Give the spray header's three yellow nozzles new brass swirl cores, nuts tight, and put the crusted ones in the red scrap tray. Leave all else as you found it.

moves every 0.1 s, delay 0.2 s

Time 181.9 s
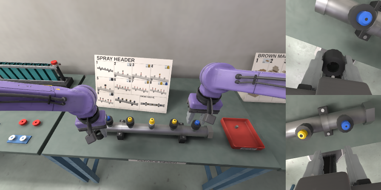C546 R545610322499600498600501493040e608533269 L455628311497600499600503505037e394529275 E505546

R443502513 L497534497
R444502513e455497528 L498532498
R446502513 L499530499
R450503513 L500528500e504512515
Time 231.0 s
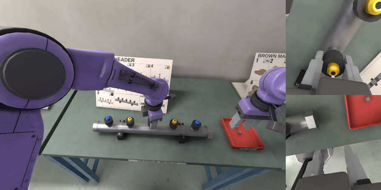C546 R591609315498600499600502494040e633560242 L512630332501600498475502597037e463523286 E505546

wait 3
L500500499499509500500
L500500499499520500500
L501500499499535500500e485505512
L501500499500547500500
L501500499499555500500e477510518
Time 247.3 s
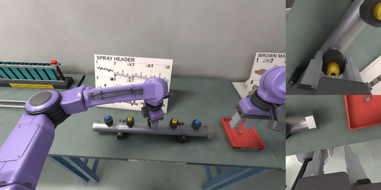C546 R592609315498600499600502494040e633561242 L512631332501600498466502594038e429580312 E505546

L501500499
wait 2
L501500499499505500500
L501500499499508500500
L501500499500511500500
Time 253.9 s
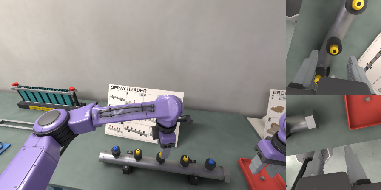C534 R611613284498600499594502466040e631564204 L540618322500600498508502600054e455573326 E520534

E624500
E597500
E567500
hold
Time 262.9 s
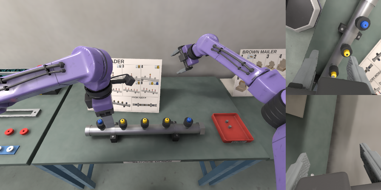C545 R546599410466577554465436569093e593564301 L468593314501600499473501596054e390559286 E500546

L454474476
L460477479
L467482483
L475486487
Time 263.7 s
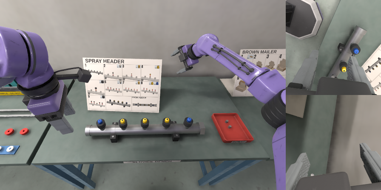C545 R546599410466577554465436569093e593564301 L447581304501600498473502596054e376556267 E500546

hold
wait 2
L500500500
R500500498 B501500500
R500500497 B503500500
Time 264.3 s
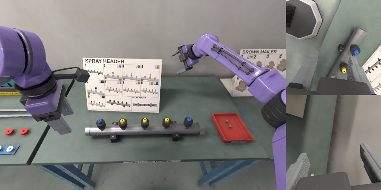C545 R546599410466577554465436569093e593564301 L447581303501600498473502596054e376556266 E500546

R500500496 B504500500
R500500495 B505500500
R500500493e509503496 B506500500
R500499491 Le500502502 B507500501
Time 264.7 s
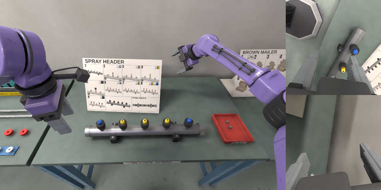C545 R546599409466577554465436569093e594564300 L447581303501600498473502596054e376556266 E500546

R500500489 B508500501
R501501489 B509500500
R500500487 B510500500
R500500486 B511500500
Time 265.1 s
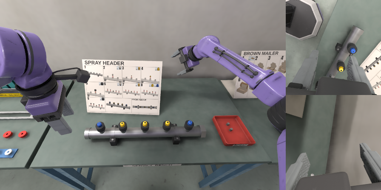C545 R546599405466577554465436569093e598565298 L447581303501600498473502596054e376557266 E500546

R500500484 B512500500
R500500484 B513500500
R500500483 B514500500
R500500482 B514500500
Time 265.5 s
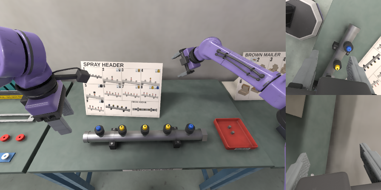C545 R546599401466577554465436569093e602564295 L447581303501600498473502596054e376557266 E500546

R500500481 B515500500
R500500479 B516500500
R500500478 B516500500
R500501478 B516500500
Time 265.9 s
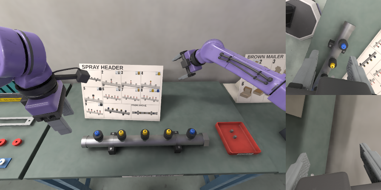C545 R546599395466577554465436569093e606563292 L447581303501600498473502596054e376557267 E500546

R500500478 B517500500
R500500477 B518500500
R500501477 B518500500
R500501477 B518500500
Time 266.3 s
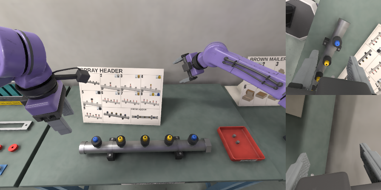C545 R546599389466577554465436569093e611562288 L447581303501600498473502596054e376557267 E500546

R500500476 B518500500
R499499475 B518500500
R500500475e513503486 B518500500
R499500476 B518500500
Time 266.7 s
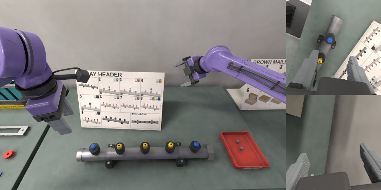C545 R546599380466577554465436569093e615561282 L447581303501600498473502596054e376557266 E500546

R500500477 B518500500
R500500477 B518500500
R500500476 B517500500
R500500477 B517500500
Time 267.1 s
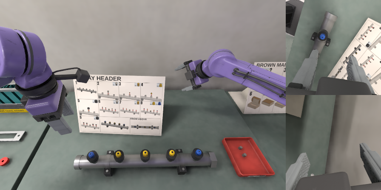C545 R546599373466577554465436569093e619562278 L447581303501600498473502596054e376557266 E500546

R500500477 B517500500
R500500478 B516500500
R500500479 B516500500
R500500479 B515500500
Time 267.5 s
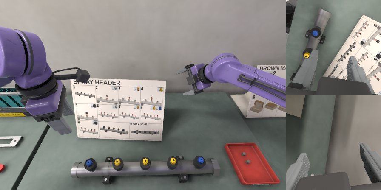C545 R546599367466577554465436569093e622562275 L447581303501600498473502596054e376557267 E500546

R500500480 B515500500
R500500481 B513500500
R500500482 B513500500
R500500483 B512500500
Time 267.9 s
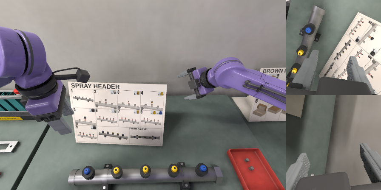C545 R547599361466577554465436569093e625563271 L447581303501600498473502596054e376557267 E500546

R500500484 B512500500
R500500486 B510500500
R500500487 B509500500
R500499488 B508500500
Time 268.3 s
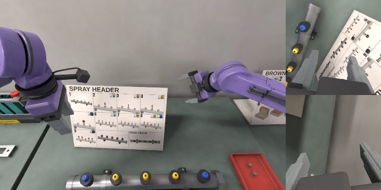C545 R547599356466577554465436569093e626563268 L447581303501600498473502596054e376557267 E500546

R500499489 B508500500
R500500491 B507500500
R500500493 B505500500
R500500494 B504500500
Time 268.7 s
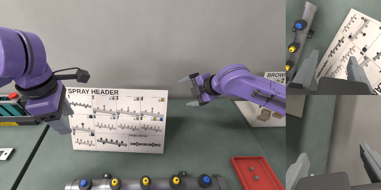C545 R547599352466577554465436569093e627564265 L447581303501600498473502596054e376557266 E500546

R500500494
B502500500
hold
hold
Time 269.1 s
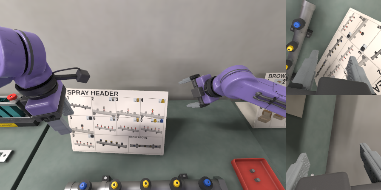C545 R547599351466577554465436569093e628564264 L447581303501600498473502596054e376557267 E500546

hold
hold
R500500499498502502500
R501500500496505505500
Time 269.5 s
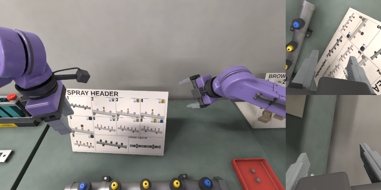C545 R547599350466577554465436569093e628564264 L447581303501600498473502596054e376557267 E500546

R502501500493509509500
R502501500491513513496
R503502499490515515500
R504502499489516516500
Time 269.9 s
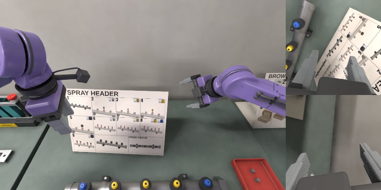C545 R547600350464577552478439576089e628564264 L447581303501600498473502596054e376557267 E500546

R504502499488516516500
R505502499487515516496
R505502499487515515500
R505503499487516515500
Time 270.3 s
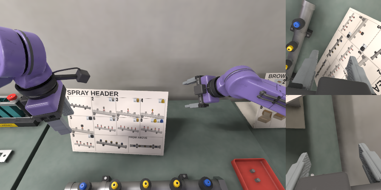C545 R548600350460577549499446584085e629565262 L447581303501600498473502596054e376557267 E500546

R506503499487516515500
R506503499486516515496
R506502499486516515500
R506502499486515514500
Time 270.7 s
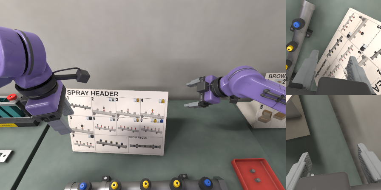C545 R550601350455577545522460589081e630566261 L447581303501600498473502596054e376557267 E500546

R507502499486515514500
R507503499486515514496
R507503499485516514500
R507504500485516513500
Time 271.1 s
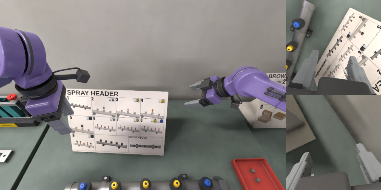C545 R552602349450576541541479589077e630566259 L447581303501600498473502596054e376557267 E500546

R507504500484516513500
R507505501484515513496
R506505502484515513500
R505506503484515512500
